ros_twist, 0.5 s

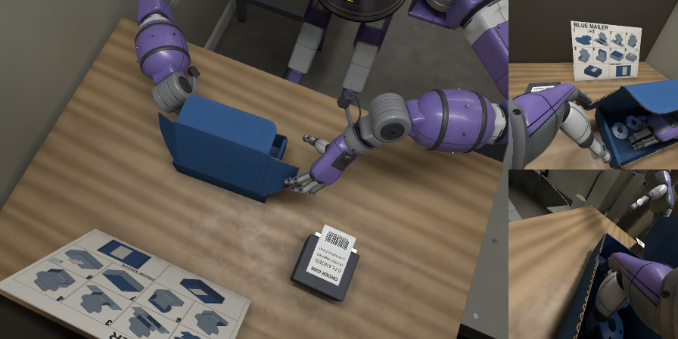R 460 -163 815, 1 3 -100, 2 100 3, 96, tips 15 -10 123, 24 105 125, 6 106 125, -10 40 66. L 495 34 956, -12 -60 -80, -99 -2 16, 91, tips 15 6 125, 21 -100 125, 4 -101 125, -12 -99 122. Base. Camera 784 54 1792, -27 -12 -96, -38 92 -1

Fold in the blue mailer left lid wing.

right_twist: {linear: {x: 0.000, y: 0.000, z: 0.000}, angular: {x: 0.00, y: 0.00, z: 0.00}}
right_gripper: {position: 0.096}
right_thumb: {thumb_x: 0.000, thumb_y: 0.000, thumb_z: 0.000}
right_index: {index_x: 0.000, index_y: 0.000, index_z: 0.000}
right_middle: {middle_x: 0.002, middle_y: 0.000, middle_z: 0.001}
right_ring: {ring_x: 0.000, ring_y: 0.000, ring_z: 0.000}
left_twist: {linear: {x: -0.026, y: -0.019, z: -0.005}, angular: {x: -0.02, y: -0.04, z: 0.04}}
left_gripper: {position: 0.089}
left_thumb: {thumb_x: 0.000, thumb_y: 0.000, thumb_z: 0.000}
left_index: {index_x: 0.000, index_y: 0.000, index_z: 0.000}
left_middle: {middle_x: 0.000, middle_y: 0.002, middle_z: 0.000}
left_ring: {ring_x: 0.000, ring_y: 0.000, ring_z: 0.000}
cmd_vel: {linear: {x: 0.000, y: 0.000}, angular: {z: 0.000}}
